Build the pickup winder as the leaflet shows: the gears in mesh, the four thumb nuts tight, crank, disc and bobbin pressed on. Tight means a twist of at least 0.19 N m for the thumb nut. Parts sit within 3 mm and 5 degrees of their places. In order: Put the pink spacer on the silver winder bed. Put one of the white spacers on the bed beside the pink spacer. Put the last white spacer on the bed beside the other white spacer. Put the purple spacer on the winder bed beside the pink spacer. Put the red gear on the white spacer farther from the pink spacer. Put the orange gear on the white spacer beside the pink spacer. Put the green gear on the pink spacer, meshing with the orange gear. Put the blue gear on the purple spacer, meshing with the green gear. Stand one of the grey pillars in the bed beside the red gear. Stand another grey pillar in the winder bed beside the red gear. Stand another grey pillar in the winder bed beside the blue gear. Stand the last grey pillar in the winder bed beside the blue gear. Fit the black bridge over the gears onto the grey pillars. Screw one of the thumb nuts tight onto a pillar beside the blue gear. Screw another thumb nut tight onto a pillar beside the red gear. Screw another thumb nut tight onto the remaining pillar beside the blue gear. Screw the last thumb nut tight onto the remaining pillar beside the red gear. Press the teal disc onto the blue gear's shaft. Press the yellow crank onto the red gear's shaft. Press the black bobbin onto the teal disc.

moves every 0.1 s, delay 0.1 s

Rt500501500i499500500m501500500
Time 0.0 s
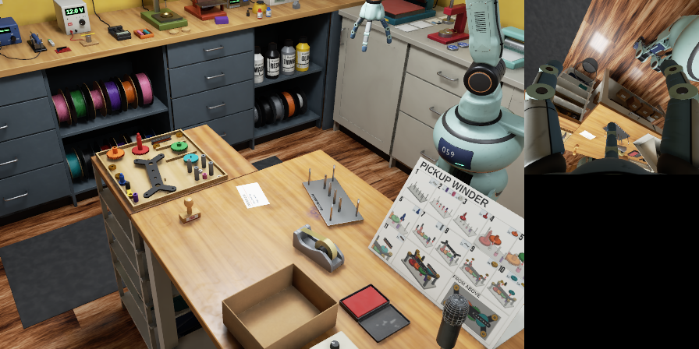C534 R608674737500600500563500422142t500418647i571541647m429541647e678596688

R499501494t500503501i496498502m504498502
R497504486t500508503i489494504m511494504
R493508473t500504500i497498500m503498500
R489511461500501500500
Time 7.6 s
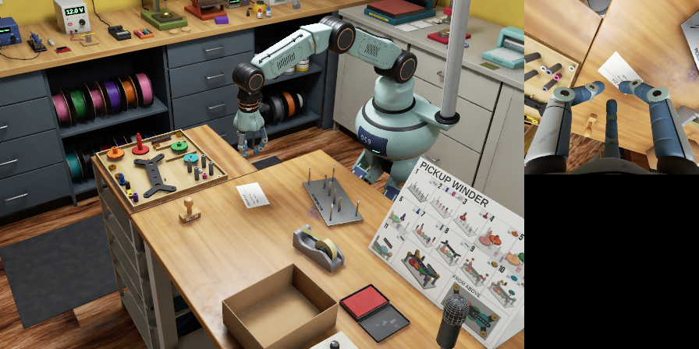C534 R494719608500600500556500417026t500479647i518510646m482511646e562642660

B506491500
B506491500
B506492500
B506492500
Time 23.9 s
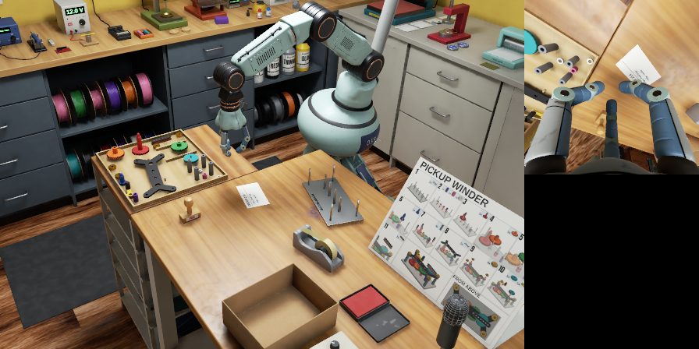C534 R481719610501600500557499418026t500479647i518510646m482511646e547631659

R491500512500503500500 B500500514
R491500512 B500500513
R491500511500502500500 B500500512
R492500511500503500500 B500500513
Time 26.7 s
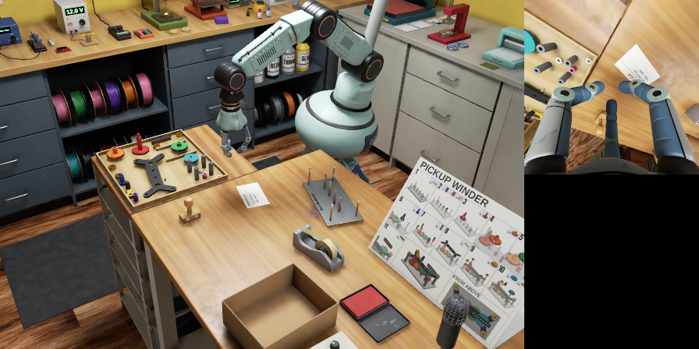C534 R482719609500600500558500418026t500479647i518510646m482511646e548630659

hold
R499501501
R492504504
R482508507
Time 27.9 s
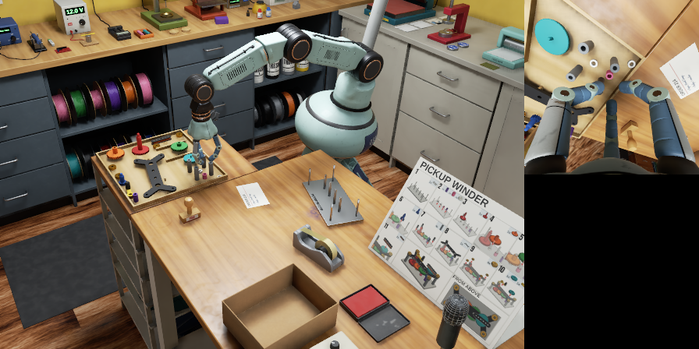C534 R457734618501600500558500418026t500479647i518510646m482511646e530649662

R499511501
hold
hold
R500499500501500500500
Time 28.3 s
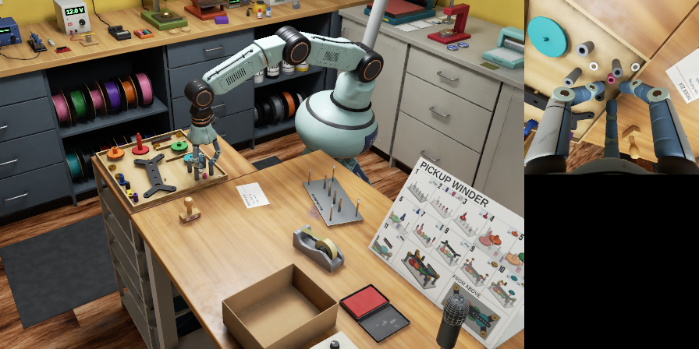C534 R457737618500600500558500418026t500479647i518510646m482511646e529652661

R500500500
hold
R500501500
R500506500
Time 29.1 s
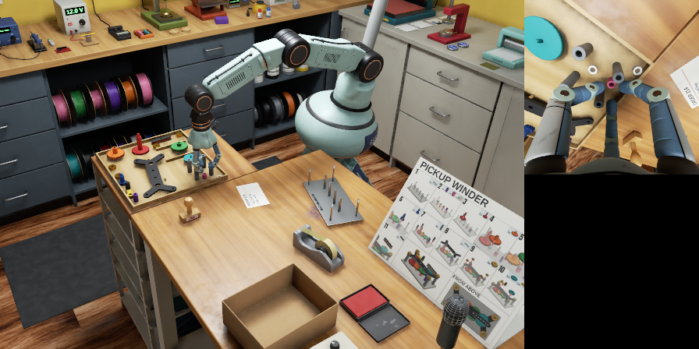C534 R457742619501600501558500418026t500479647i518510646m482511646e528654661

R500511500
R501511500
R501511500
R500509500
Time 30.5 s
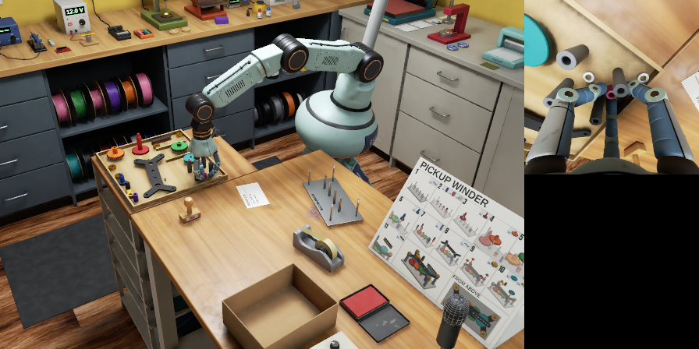C534 R457749619501600501558500418019t500484647i516509646m484509646e527657660

Rt500505500i496498500m504498500
Rt500503500i499499500m504498500
Rt500503498i497498498m503498498
Rt500506496i491495495m508495495
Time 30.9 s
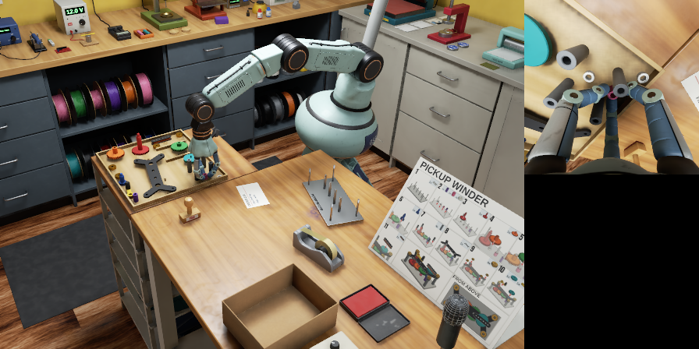C534 R457749619500600501558500418013t500488647i514508647m487508647e527657660

Rt500510494i486492492m512493492
Rm512493493
hold
hold
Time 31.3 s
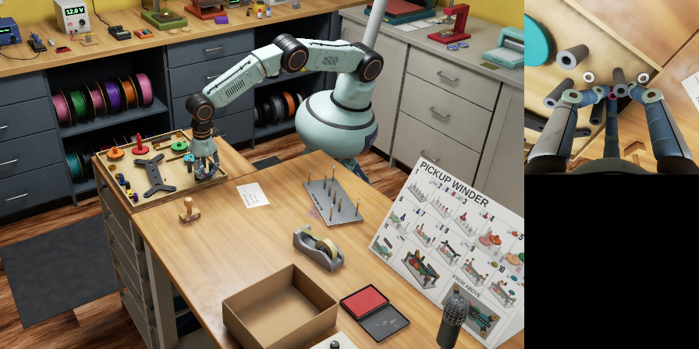C534 R457749619501600501558500418010t500489646i513507646m488507645e527657660

R500495500
R500490500m511494494
R500488500
R500488500
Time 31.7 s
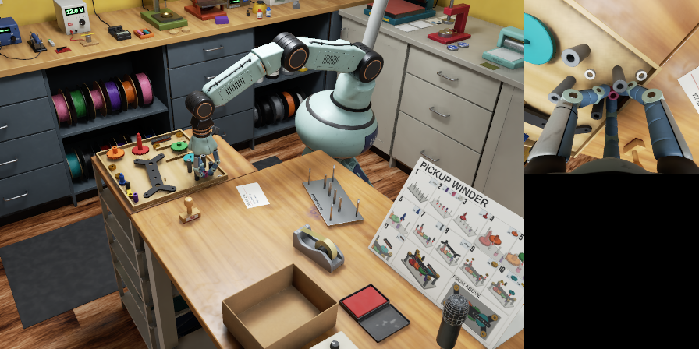C534 R457746619500600501558500418010t500489646i513507646m488507645e528656660

R500484500
R501480500
R501477500
R502478499
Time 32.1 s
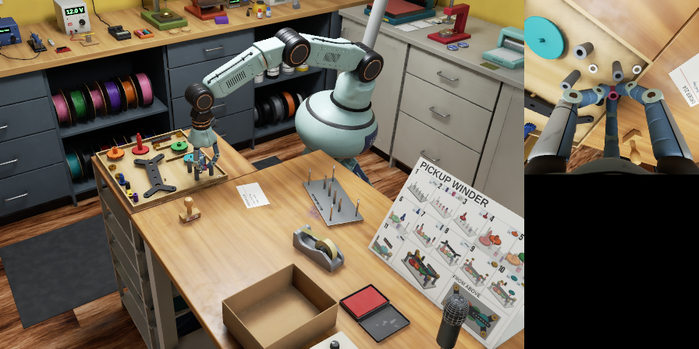C534 R457739619500600501558500418010t500489646i513507646m488507645e528653661

R510480497
R519483495
R524484494
R526486493
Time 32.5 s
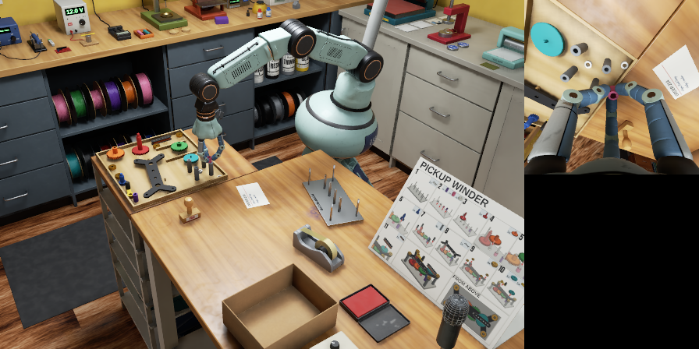C534 R464730617500600501558500418010t500489646i513507646m488507645e534643661

R533491489500499500500
R541496485500498500500
R544499483500497500500
R544500484500497499500
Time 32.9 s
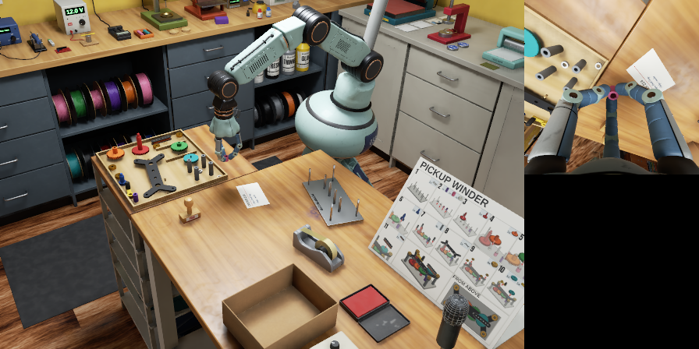C534 R478727612500600500559500420010t500489646i513507646m488507645e543634659

R544500485500498499500
R545499484500498500500
R546499483500497500500
R544500484500497499500i487492492m512495494
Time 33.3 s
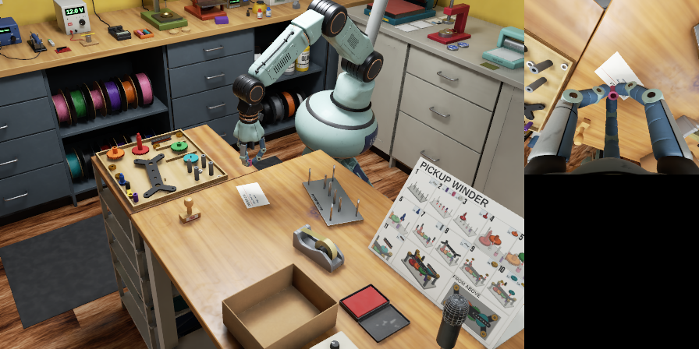C534 R497727605499600500562501422010t500489646i513507646m488507645e555626656

R544501484500498499500
R545501484500498499500
R547500484500497499500
R546500485500497500500
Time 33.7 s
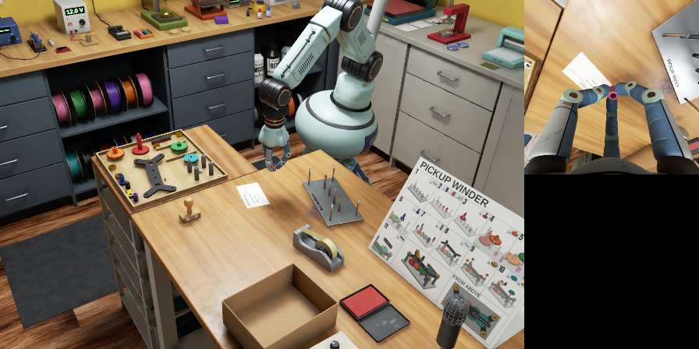C534 R520728598500600500566500425010t500489646i513507646m489507645e569620653

R546500486500497500500
R545500487500498499500
R545500486500498499500
R545500485500497499500
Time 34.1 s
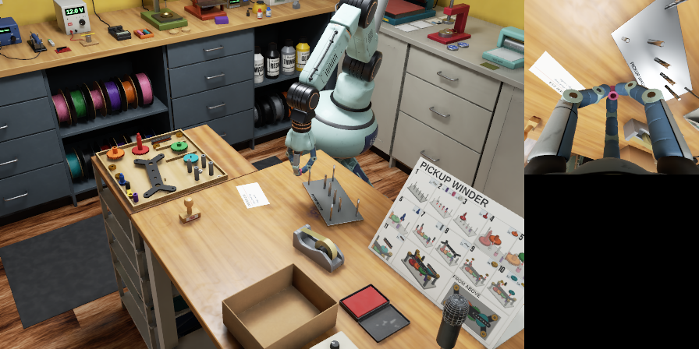C534 R540728592500600500568500427010t500489646i513507646m489507645e580617652

R544499485500497499500
R543500486500498500500
R531503488500499500500
R519506491
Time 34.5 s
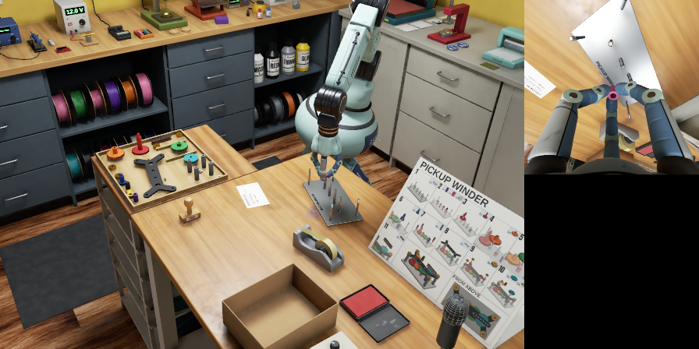C534 R556728587499600500571501429010t500489646i513507646m489507645e587617651

R513509493
R512509495
R510507496
R507505497
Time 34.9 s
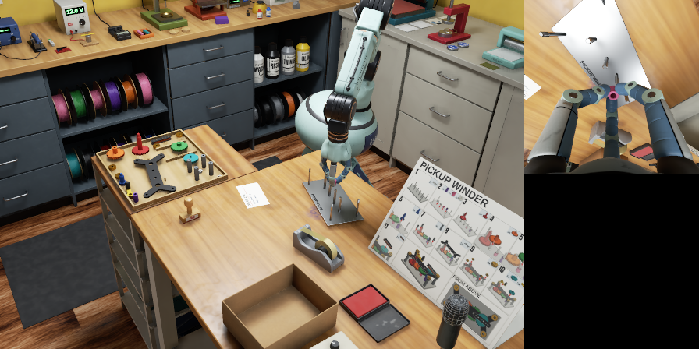C534 R562732584500600501571500429010t500489646i513507646m489507645e591619648

R504503498
hold
R500500500
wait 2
Rt501509496i486493492m511495495
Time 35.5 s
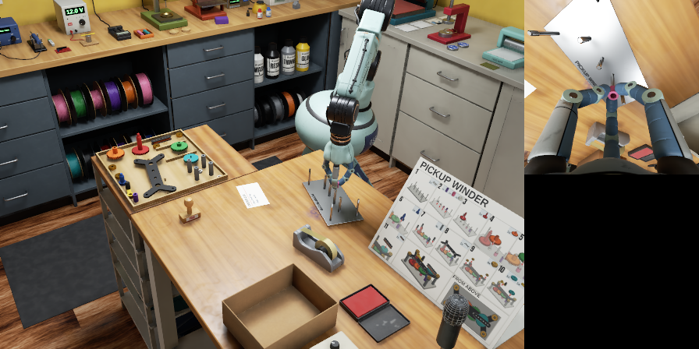C534 R563732583500600500571500429010t500489646i513507646m489507645e591619648

hold
hold
hold
R500502499
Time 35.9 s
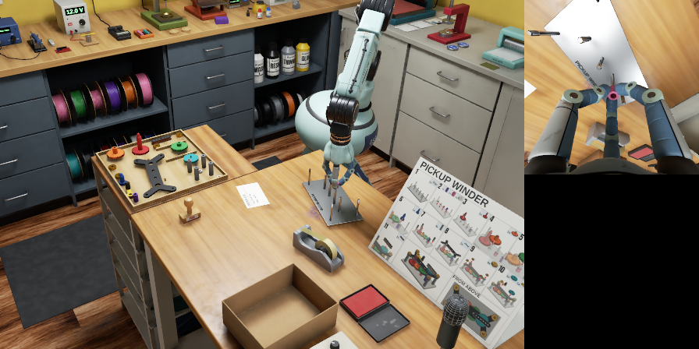C534 R563732583500600500571500429010t500490646i512507646m488507646e591619648

R499504499
R499505499
R500504499
R500504500
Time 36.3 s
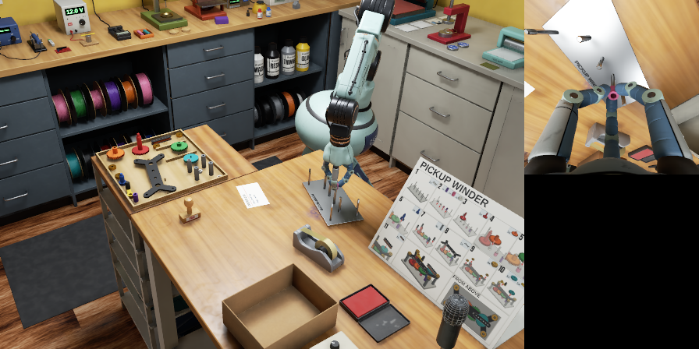C534 R563734583500600500571500429010t500490646i512507646m488507646e591620647

R500503500
R500503501
R500503500
R500503500
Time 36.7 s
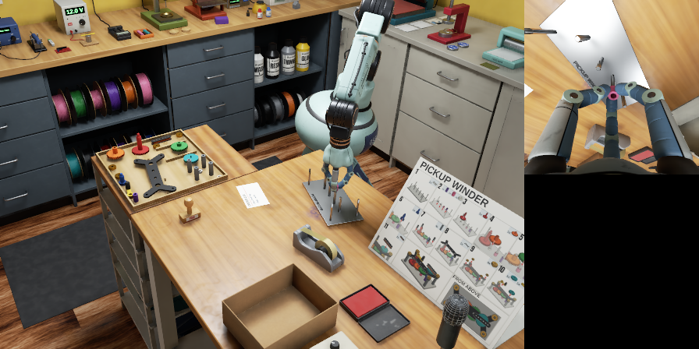C534 R563735583500600500571500429010t500490646i512507646m488507646e591621647

R500502500
R500501500
hold
hold
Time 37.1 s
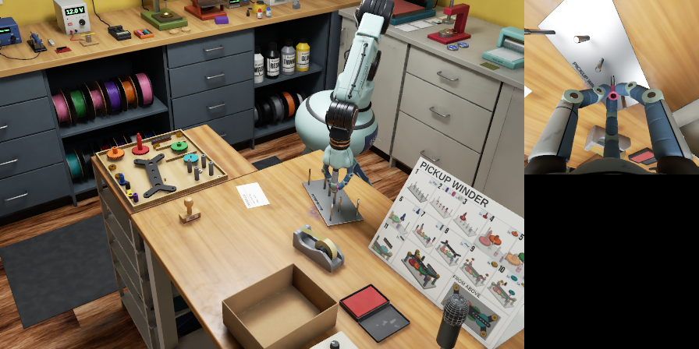C534 R563736583500600500571500429010t500490646i512507646m488507646e590621646

R500503500
R500506500
R500510500
R500512500t501508496m512495494
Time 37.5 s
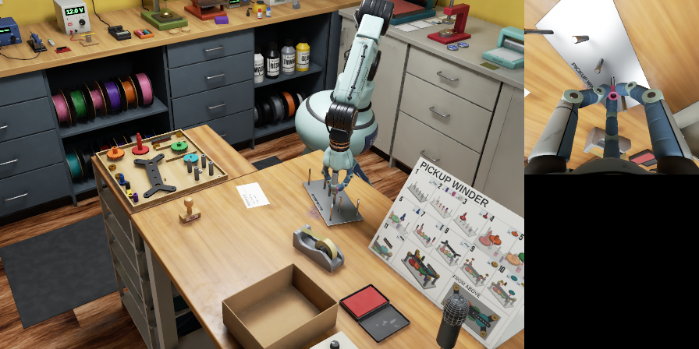C534 R563738583500600500571500429010t500490646i512507646m488507646e590622646

R500514500
R500514500
R500514500
R499513500
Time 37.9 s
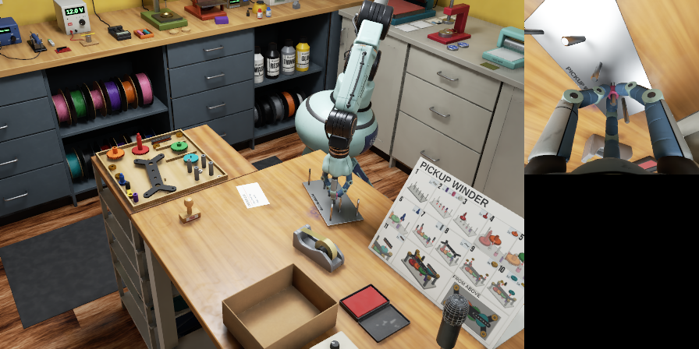C534 R563744583500600500571500429010t500490646i512507646m488507646e589625643

R499510500
R500506500
R500503500
R500503500
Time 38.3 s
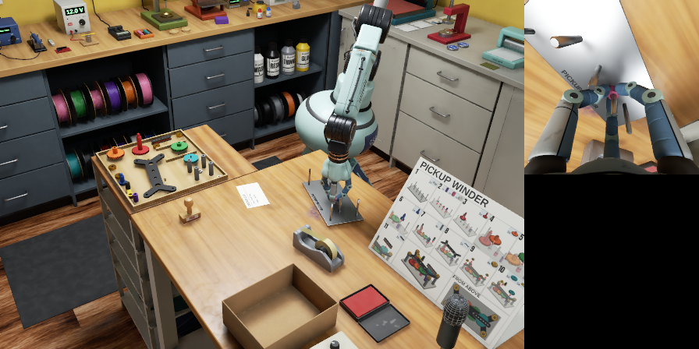C534 R563747583500600500571500429010t500490646i513507646m488507646e589626642

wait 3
Rt501504498i493496496m506497497
Rt500500499i499500500m501500500
Rt500498500i502501500m498501500
Rt500496500i503502500m496502500
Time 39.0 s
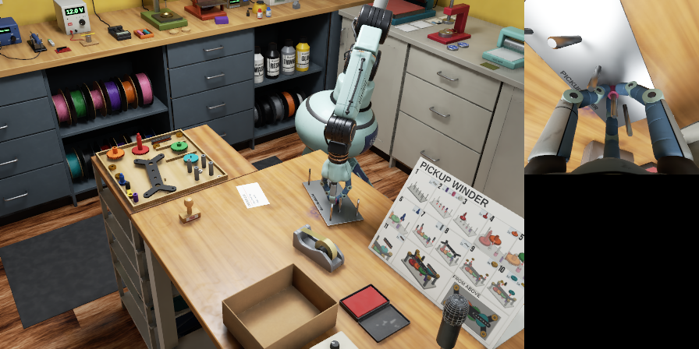C534 R563748583500600500571500429011t500489646i513508646m488507646e589627641

Rt500491500i506503500m494503500
Ri506503500m494503500
Ri502501500m497501500
hold
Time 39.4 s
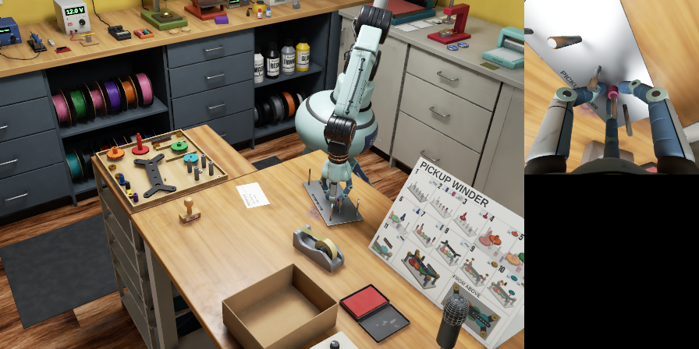C534 R563748583500600500571500429026t500480646i519511646m482510646e589627641

hold
Rt500500501
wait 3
R500495500
R500491500
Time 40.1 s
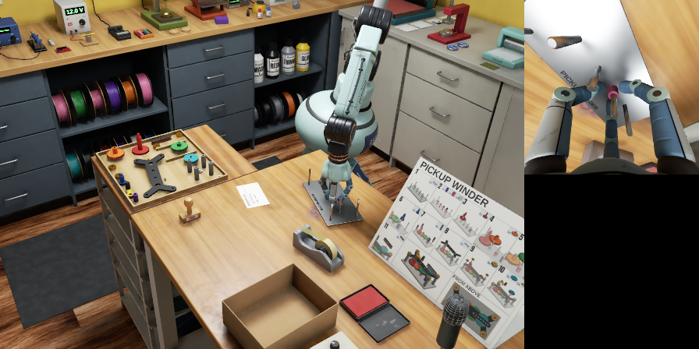C534 R563748583500600500571500429026t500479647i518510646m482510646e589627641

R500488500
R500486500
R500479500
R500472500
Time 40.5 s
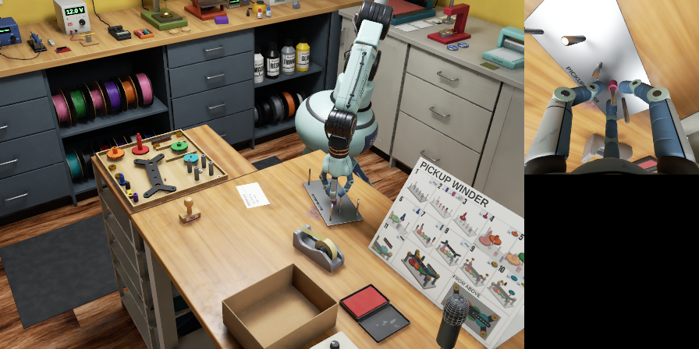C534 R563742583500600500571500429026t500479647i518510646m482510646e590624643

R500469501
R500471501
R500477500
R500484500
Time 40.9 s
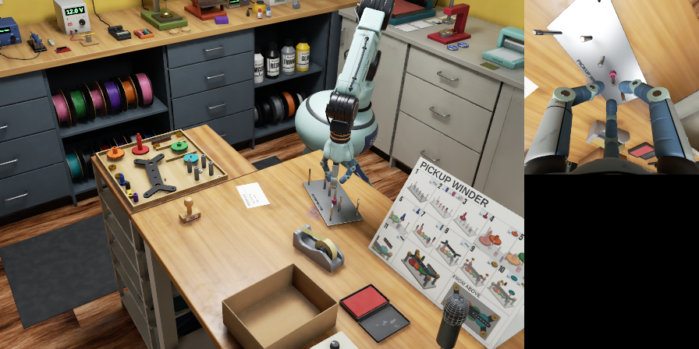C534 R563729583500600500571500429026t500479647i518510646m482510646e591618649

R500492501
hold
R500500500
hold
Rt500499500i500500501m500500501
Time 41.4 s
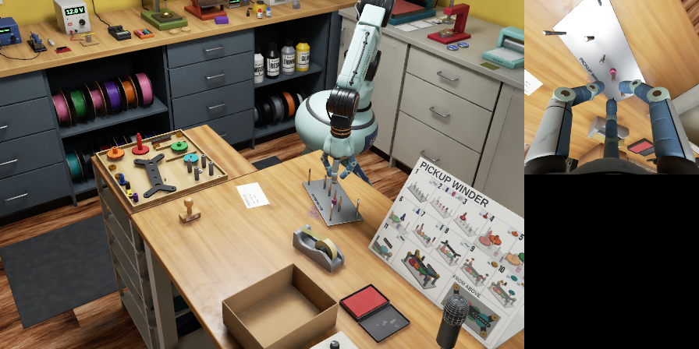C534 R563726583500600500571500429026t500479647i518510646m482510646e592617650

Rt500491502i508505503m493505503
Rt500472506i524514506m476514506
Rt500451503i541524503m459524503
Rt500450497i544525497m456525497
Rt500468494i531518494m469518494
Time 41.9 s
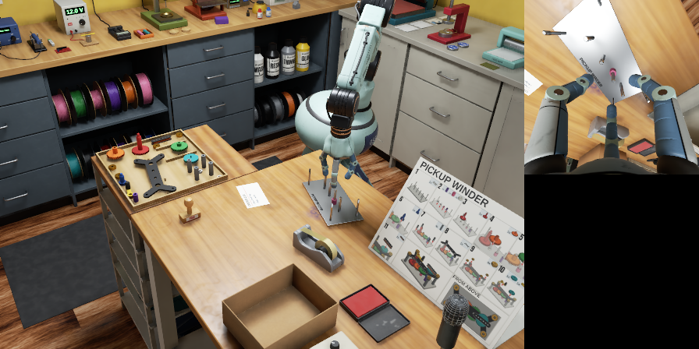C534 R563726583500600500571500429097t500441653i548528652m452528653e592617650

Rt500485495
hold
hold
R499500501i499500500m501500500
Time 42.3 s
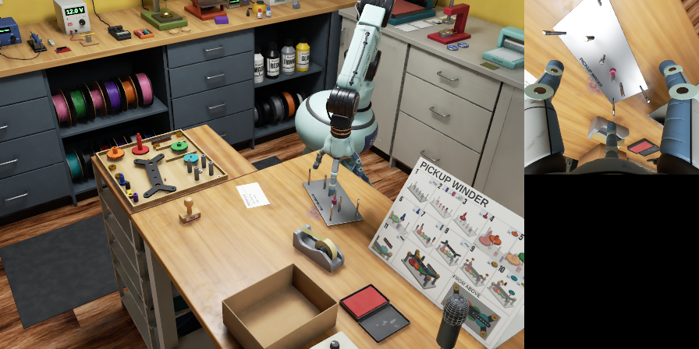C534 R563726583500600500571500429142t500418647i570540647m430540647e592617650

R492500504t500502500i498499500m501499500
R482500507500501500500t500507500i496497500m504497500
R468500512500502500500t500506500i496498500m504498500
R458500517500502500500t500510500i492495500m508495500
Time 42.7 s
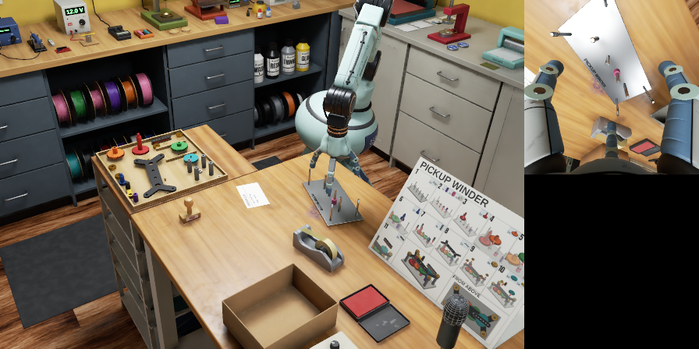C534 R559726585500600500570500429141t500421647i568539647m432539647e590617651

R455500519500503500500t500501501i497498501m503499501
R456500519500503500500t500504502i493496502m507496502
R455500519500503500500t500506500i493496500m507496500
R453500519500503501500t500509499i492496499m507496499
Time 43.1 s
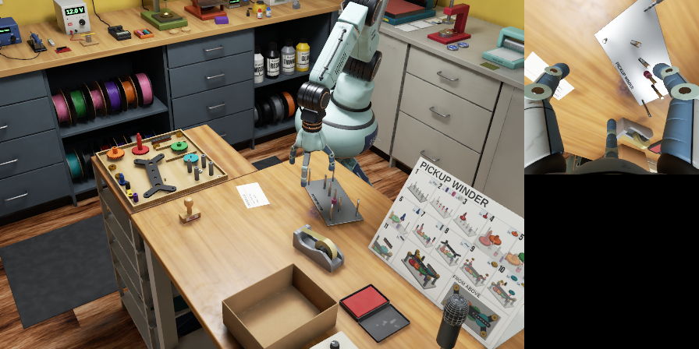C534 R538726593501600500567499426125t500428648i560535648m439535648e578617654

R453500519500502501500t500508498i494497498m506496498
R454501519500502501500t500507499i492496499m507496499
R454501520500503500500t500506500i491494500m509495500
R454500519500503500500t500507500i490494500m510494500
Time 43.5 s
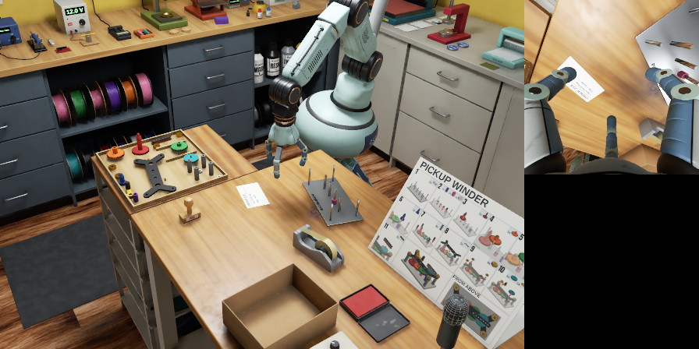C534 R520726601501600500565500424106t500438646i552530647m448530647e570618655

R454500520500503501500t500508500i490494500m510494500
R455500520500503501500t500508500i492496500m510494498
R454499520500503501500t500507500i491495494m510494494
R453499520t500507500i492495492m508495493
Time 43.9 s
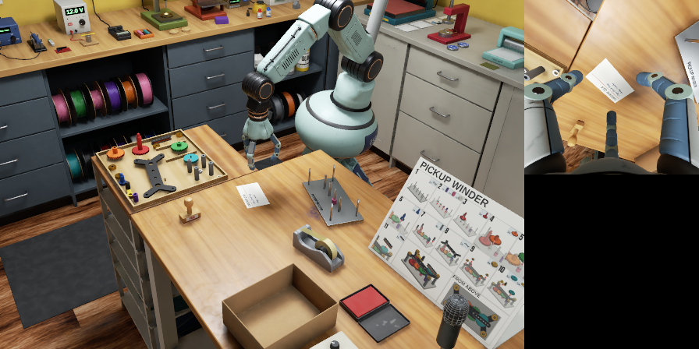C534 R500726609501600500561499421082t500447647i541523647m459523646e558622658

R454500519501502500500t500511495m505497494
R455500519501503500500t500512492i492495491m508496491
R454501519500503501500t500511490i491495493m508495493
R455501518500503501500t500513491i492496495m507496495
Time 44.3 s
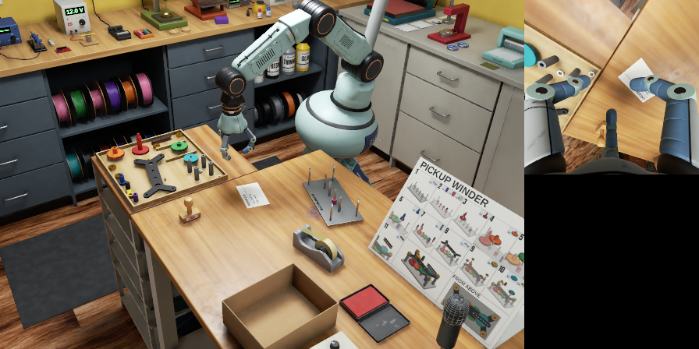C534 R480726617501600500558500419058t500460642i531518638m469518638e545629661

R455500518500503501500i492495498m508495498
R456501517500502501500i495497499m505497499
R467508513t500503499i496498500m505498500
R479516509500501500500t500503499i498499500m502499500
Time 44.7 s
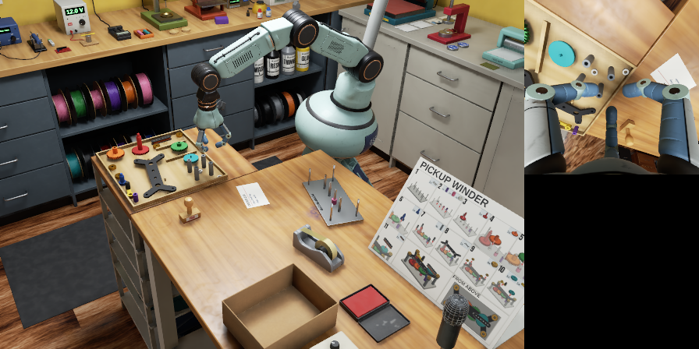C534 R460726625500600500555500417035t500472633i521512633m479512633e533640665

R485519506t500504499
R487517505t500497501m501499499
R492511504t500503500m501500500
R497504501
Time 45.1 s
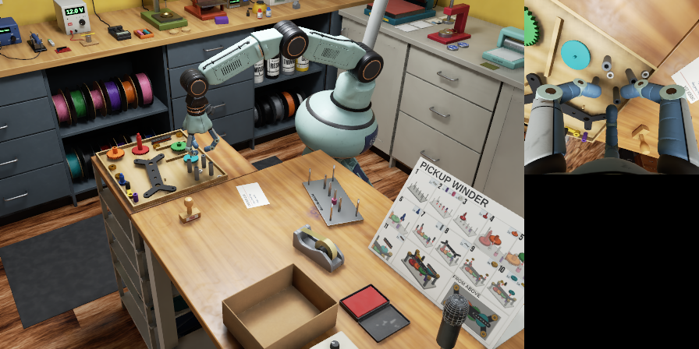C534 R452734628501600500555500416031t500474633i519511633m481511632e526650667

hold
hold
hold
Rm499500500
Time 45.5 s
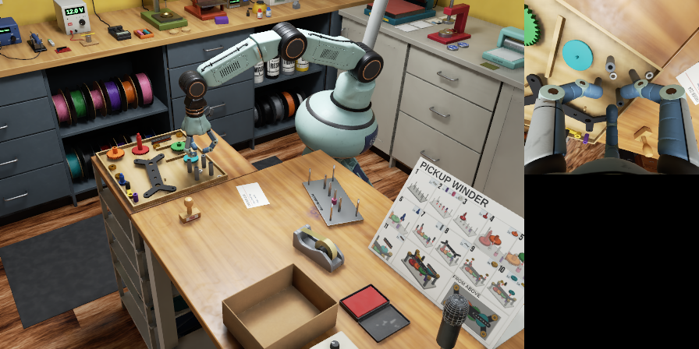C534 R451734628500600500555500416028t500478633i519511633m481511633e526650666

Rt500493506i506503506m493503506
Rt500476514i522513514m478512514
Rt500459515i537521515m463521515
Rt500454508i543525508m457525508
Rt500465501i529517501m471517501
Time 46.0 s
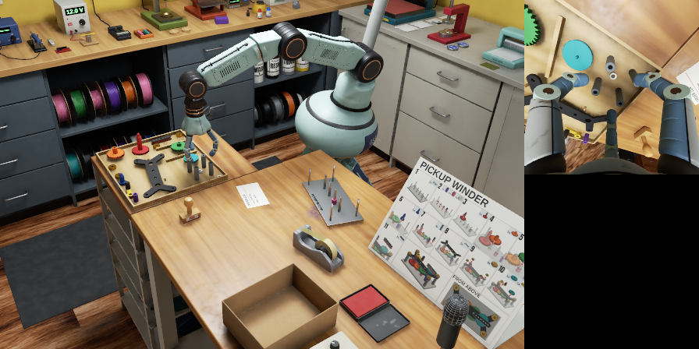C534 R451734628500600500555500416108t500438649i554531649m446531649e526650666

Rt500481498m485509498
Rt500491498i507504498m493504498
hold
hold
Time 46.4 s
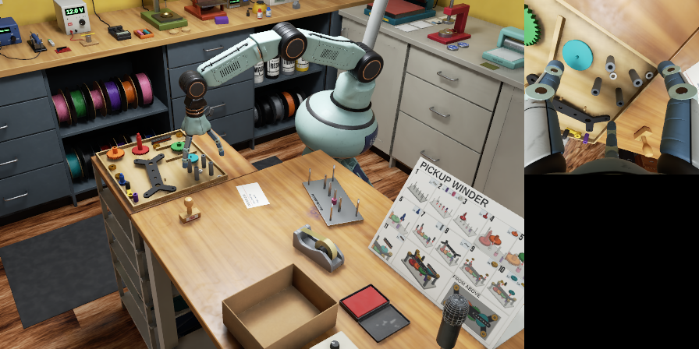C534 R451734628500600500555500416142t500419647i569540647m431540647e526650666

R499501501500501500500t500511500i491495499m509495499
R498501502500502500500t500513500i490494500
R499501502500502500500t500511499i491495499m509495499
Rt500507499i491495499m509495499
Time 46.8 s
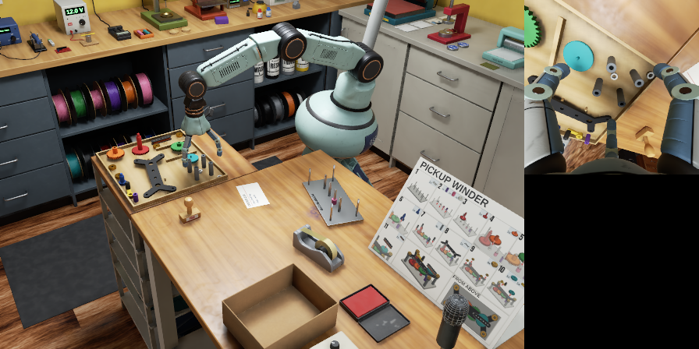C534 R451734629500600500553500415126t500429647i562535647m438536647e526650667

Rt500506500i490494500m510494500
Rt500505500i489494500m511494500
Rt500506500i489494500m511493500
Rt500507500i490494500m511494500
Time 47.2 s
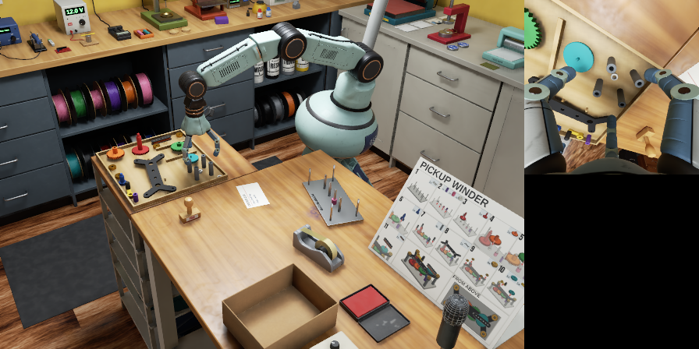C534 R451735629500600500553500415103t500437647i550529647m450529646e526650667

Rt500508500i490494500m511494500
R500501500t500508500i490494500m511494500
R500506500t500509500i490494500m510494500
R500511500t500509500i490494500m510494500
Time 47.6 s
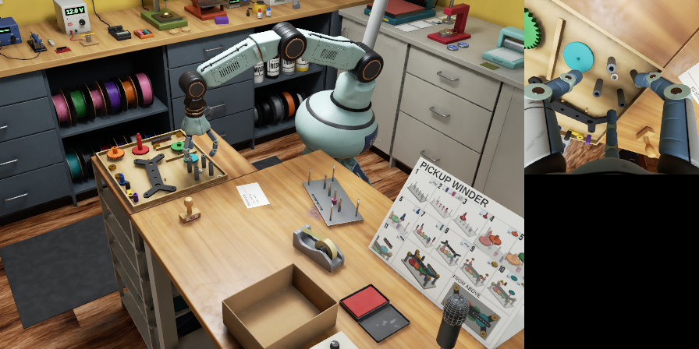C534 R451736629500600500553500415075t500448647i537521647m464521646e526650667

R499513500t500510500i490494500m510494500
R499512500t500512500i490494500m510494500
R500508500t500512500i490494500m510494500
Rt500512500i490495500m509495500
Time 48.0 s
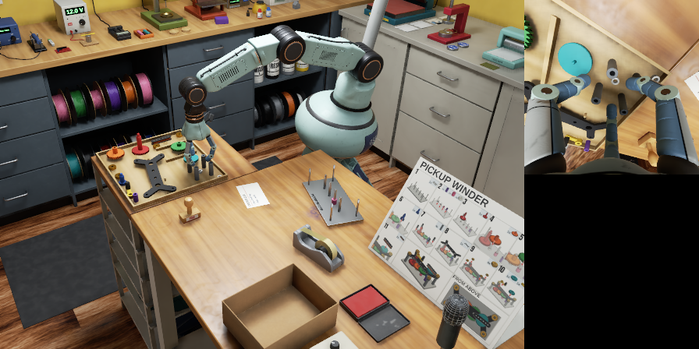C534 R451740629501600500553500415051t500460647i526515647m474515647e525652666

Rt500512500i495497500m504498500
Rt500512500i496498500m503498500
Rt500501499i497498499m503498499
Rt500503498i492495497m508495497
